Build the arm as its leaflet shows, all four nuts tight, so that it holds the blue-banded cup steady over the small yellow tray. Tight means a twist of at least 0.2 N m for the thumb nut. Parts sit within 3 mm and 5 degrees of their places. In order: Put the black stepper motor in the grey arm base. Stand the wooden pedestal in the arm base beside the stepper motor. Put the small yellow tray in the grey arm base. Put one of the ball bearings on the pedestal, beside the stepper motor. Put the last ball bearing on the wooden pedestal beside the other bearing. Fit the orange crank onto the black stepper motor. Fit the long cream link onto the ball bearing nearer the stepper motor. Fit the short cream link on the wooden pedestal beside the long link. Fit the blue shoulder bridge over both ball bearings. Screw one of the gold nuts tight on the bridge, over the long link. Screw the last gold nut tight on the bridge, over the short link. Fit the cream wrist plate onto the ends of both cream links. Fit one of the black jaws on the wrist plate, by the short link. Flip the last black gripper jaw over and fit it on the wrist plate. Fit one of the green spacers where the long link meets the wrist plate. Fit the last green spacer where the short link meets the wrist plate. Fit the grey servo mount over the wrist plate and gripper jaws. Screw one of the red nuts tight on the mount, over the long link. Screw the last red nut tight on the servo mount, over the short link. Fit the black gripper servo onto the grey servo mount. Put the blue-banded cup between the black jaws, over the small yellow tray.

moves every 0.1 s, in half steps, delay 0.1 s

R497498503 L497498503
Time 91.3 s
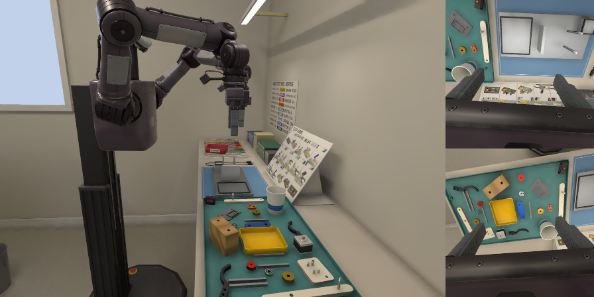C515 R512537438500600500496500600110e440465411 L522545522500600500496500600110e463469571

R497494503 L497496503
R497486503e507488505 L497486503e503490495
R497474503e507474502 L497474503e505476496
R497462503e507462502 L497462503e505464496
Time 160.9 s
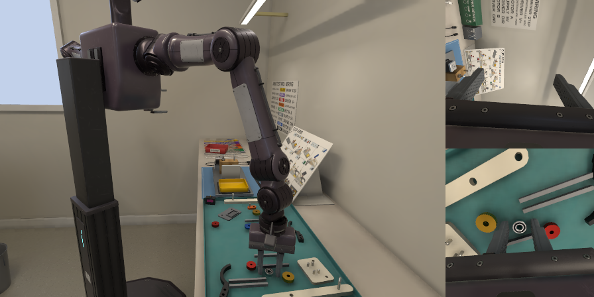C515 R536621387500600500401500517034e510482404 L421527612600500505500400500110e314467578

hold
R497498500500500500493
R497498500
R499498498502500499493
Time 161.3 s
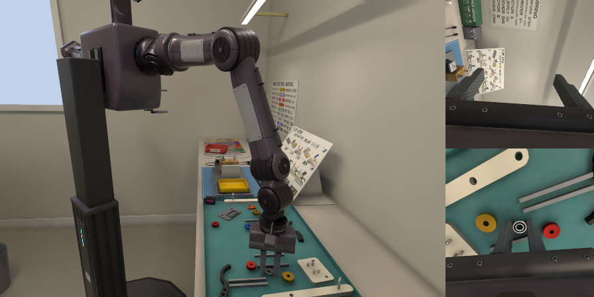C515 R536621387500600500401500517021e510482404 L422527613600500505500400500110e314467578

hold
R497500500
hold
hold
R497482500e496484495 Le500502500
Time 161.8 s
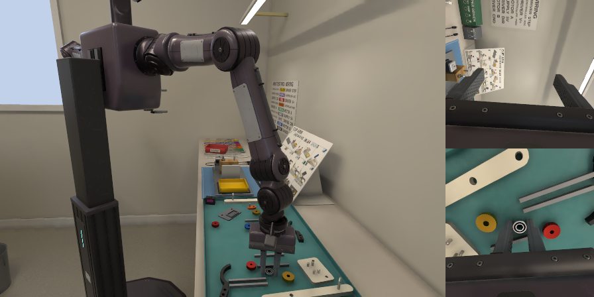C515 R536621387500600501401500517021e510482404 L421527613600500505500400500110e314467578

R498466504e486468489
R496458527498492501500e478460482
R492460560500482500500e478464482
R489466586500474500500
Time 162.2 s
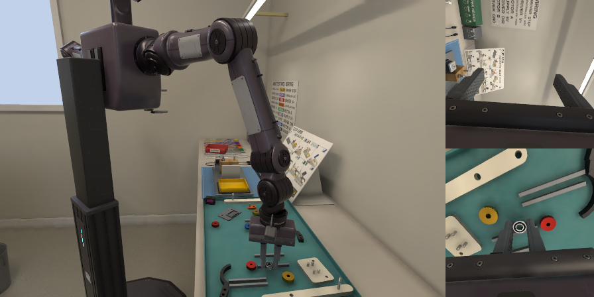C515 R536616389500600500401500515021e507476402 L422527612600500505500400500110e314467578

R488474603500470500500
R487478608500470500500
R487478608500470500500
R486478607500468500500
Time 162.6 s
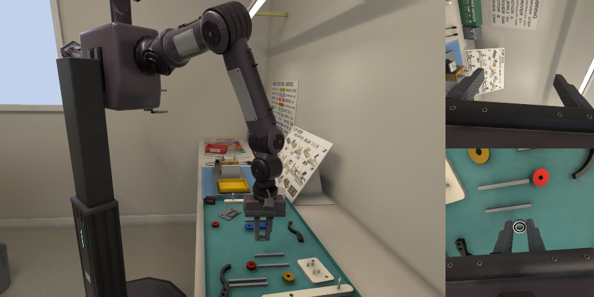C515 R534609411500600500400500493021e504471400 L421528613600500505500400500110e314467578

R486478607500468500500
R487478608500470500500
R487478608500470500500
R487480608500468500500
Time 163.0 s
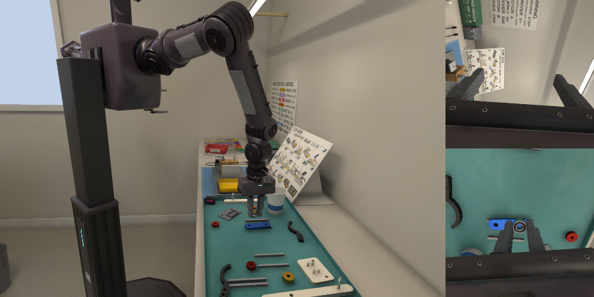C515 R531604437500600500406500467021e507473402 L421527613600500505500400500110e314467578

R489480607500468500500
R487480605500470500500
R487480608500470500500
R487482608500468500500
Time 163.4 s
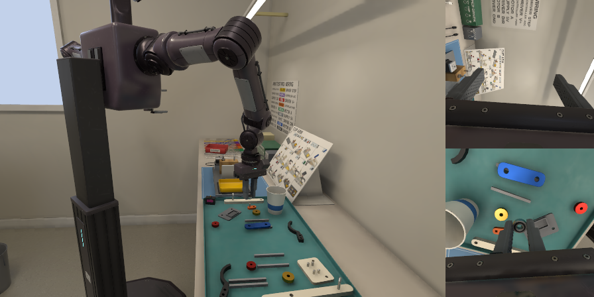C515 R529600458501600500415500448021e512479406 L421528613600500505500400500110e314467578

R487484608500468500500
R487484608500470500500
R487484608500470500500
R486484607500468500500e538536588
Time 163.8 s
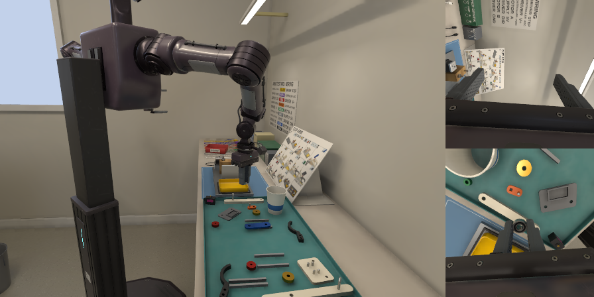C515 R526596486500600500432500427021e522493423 L421528613600500505500400500110e314467578

R487486608500468500500e535528598
R490486608500468500500e529524600
R486488607500468500500e520526605
R486488607500470500500e513520605
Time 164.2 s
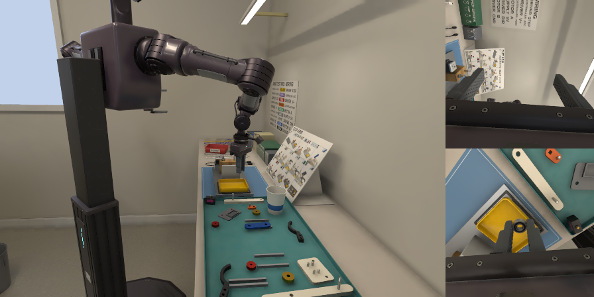C515 R523594507500600500449500414021e527497439 L421528613600500505500400500110e314467578

R487488608500470500500e509500613
R487488608500468500500e505484617
R489488607502468499500e496476616
R489488607502468499500e485480612
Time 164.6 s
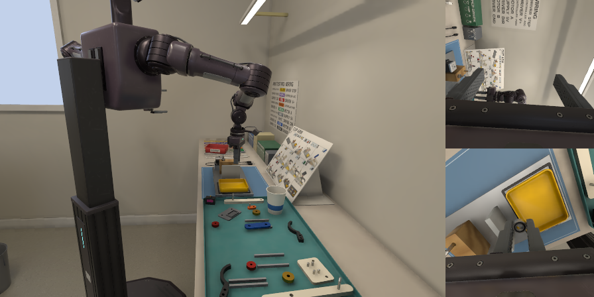C515 R520591531500600499471499404021e529497463 L421528613600500505500400500110e314467578

R489488607500468500500
R487490605500470500500
R488490603503470500500
R490496580502476499500
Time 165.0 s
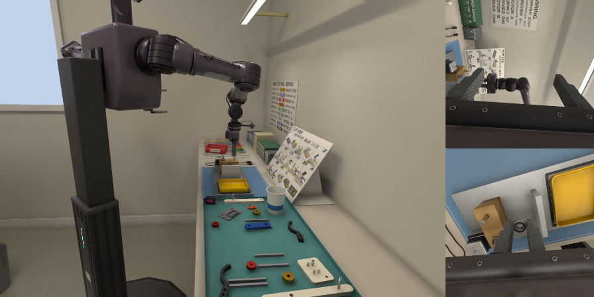C515 R518589555500600499495499400021e524495487 L421528613600500505500400501110e314467578

R494502553502484499500
R497502525502492499500
hold
hold
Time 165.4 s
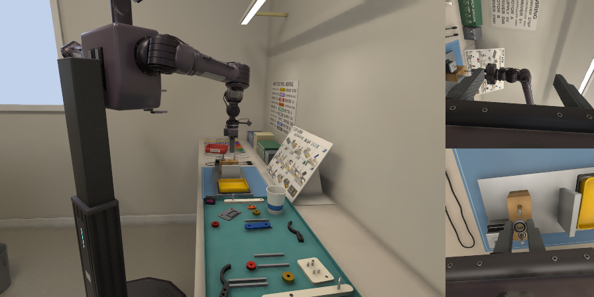C515 R516589569501600499508499400021e517494500 L421528613600500505500400501110e314467578

R501498494501500502500
hold
R499500498
hold
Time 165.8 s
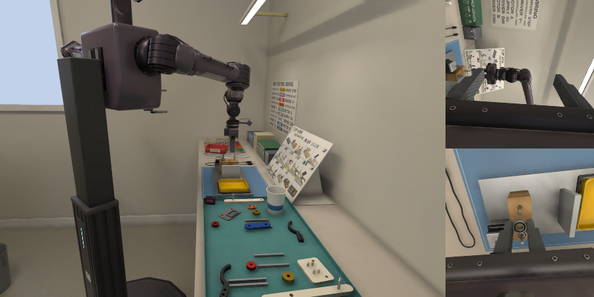C515 R516589569500600500508500400021e517494499 L421528613600500505500400500110e314467578

R502500496
R511506494
R519512495
R516514497
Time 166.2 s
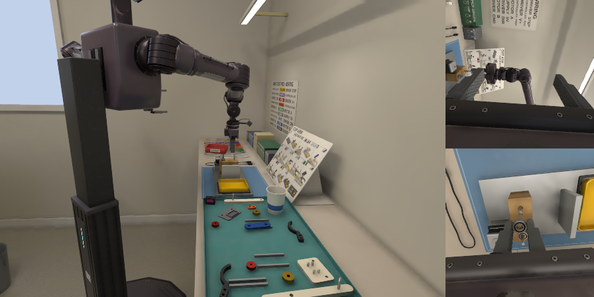C515 R518590569500600500508500400021e517495500 L421528613600500505500400500110e314467578

R509512498
R502510496
R499508496
hold
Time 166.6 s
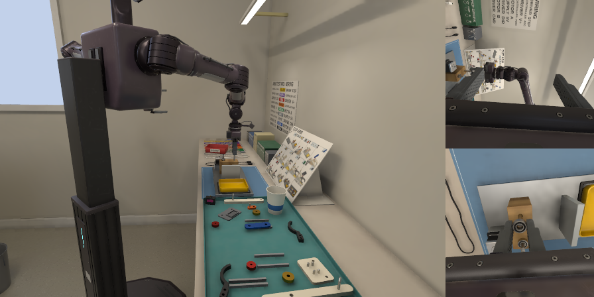C515 R520593569500600500508500400021e516496500 L421528613600500505500400500110e314467578

hold
hold
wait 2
R501498494
hold
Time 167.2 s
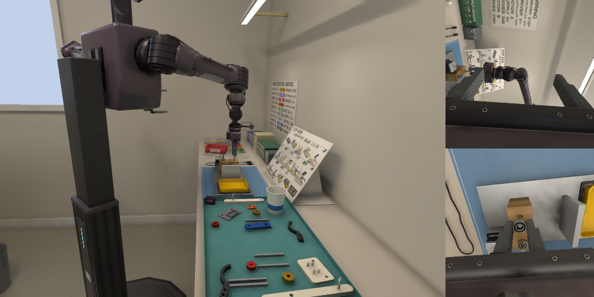C515 R520594569500600500508500400021e516496500 L421528613600500505500400500110e314467578

hold
hold
R499512496
R499524496
R499530496
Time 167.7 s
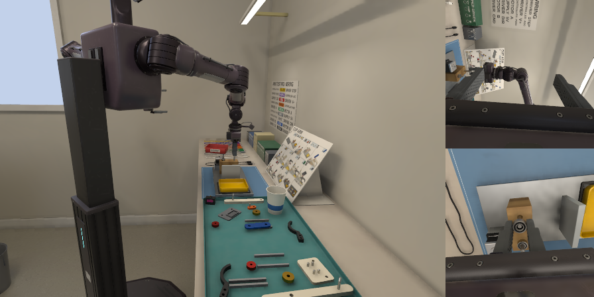C515 R520595569500600500508500400021e516497500 L421528613600500505500400500110e314467578

R499528496
R499520496
R499512496
hold
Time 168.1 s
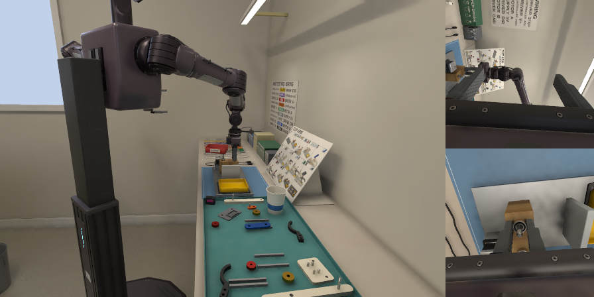C515 R520601569500600500508500400021e514500501 L421528613600500505500400501110e314467578

hold
hold
R499500496500500500513
hold
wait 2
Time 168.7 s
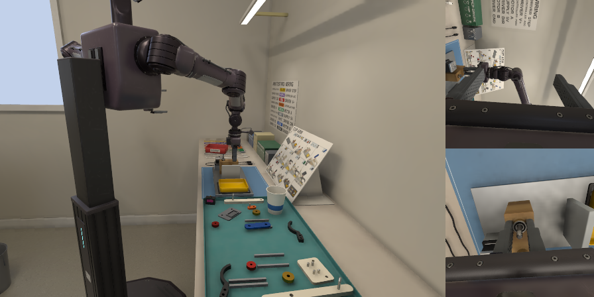C515 R520601569500600500508500400021e514500502 L421528613600500505500400500110e314467578

hold
hold
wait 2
R500482497
R500466497
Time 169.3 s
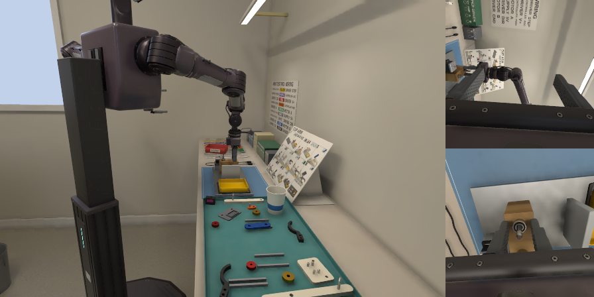C515 R519601569500600500508500400034e514500501 L421528613600500505500400500110e314467578

R502454496
R500452490498500501497
R502448478500498500500
R505452458500496500500
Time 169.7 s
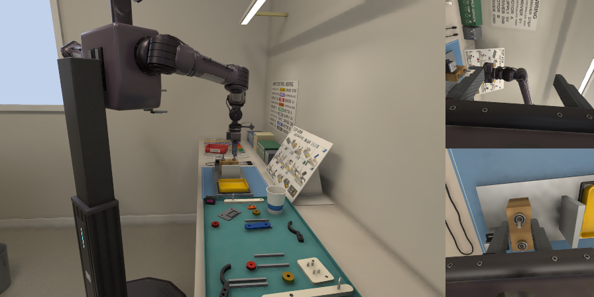C515 R520593568500600500508500400034e516496500 L421528613600500505500400500110e314467578

R512474429500494500500
R513502405500494503500e540492422
R515516395500494503500
R515520398500492500500
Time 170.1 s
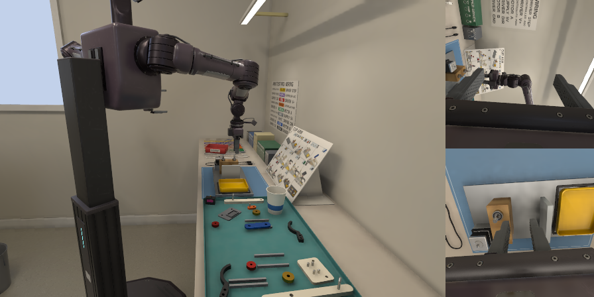C515 R522587555500600500512500401031e525492485 L421528613600500505500400501110e314467578

R514522399500492500500
R514522399500494500500
R514524399500494500500
R515526401500492500500
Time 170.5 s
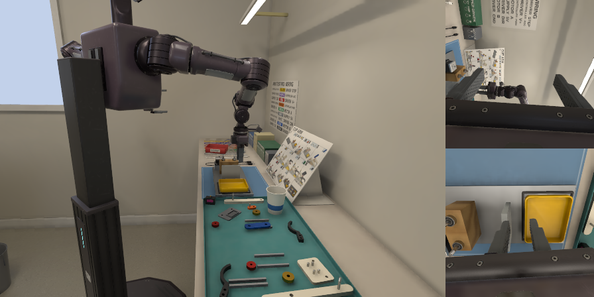C515 R525592533500600500517500402031e530493465 L421528613600500505500400500110e314467578

R515528401501492502500
R515528401501492502500
R513530402500494500500
R513532402500494500500
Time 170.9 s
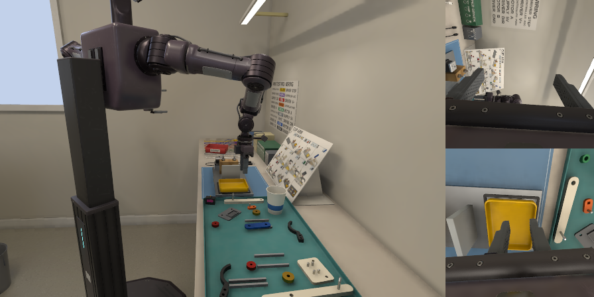C515 R529598511500600500523500403031e530492446 L421528613600500505500400500110e314467578

R513534402500492500500
R513534405500492500500
R513534405500494500500
R514532409500494500500
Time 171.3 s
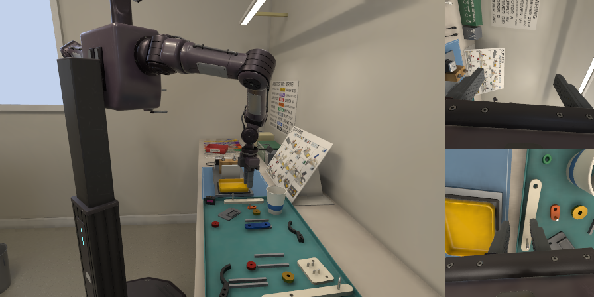C515 R532606490500600500529500404031e526491431 L421528613600500505500400500110e314467578

R509530428
R506526454500496500500
R503514475
hold
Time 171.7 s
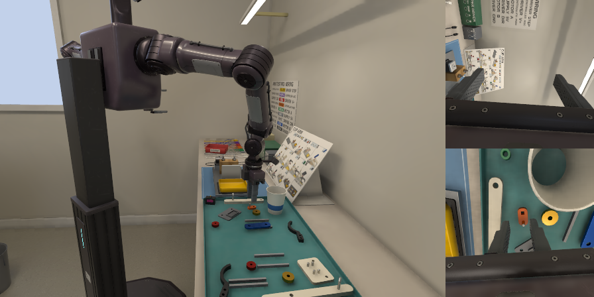C515 R534613475499600500532500405031e523490423 L421527612600500505500400500110e314467578

hold
hold
hold
hold
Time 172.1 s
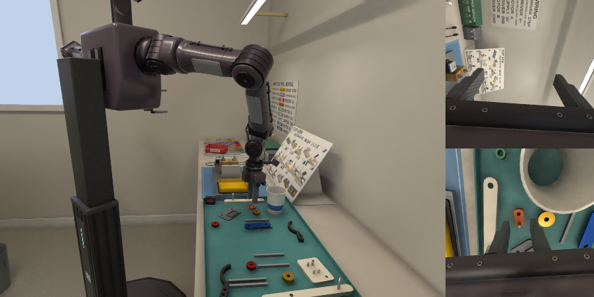C515 R534613474500600500532500405031e522490422 L421528613600500505500400500110e314467578

R498500501
hold
hold
hold
R499512498e506500511
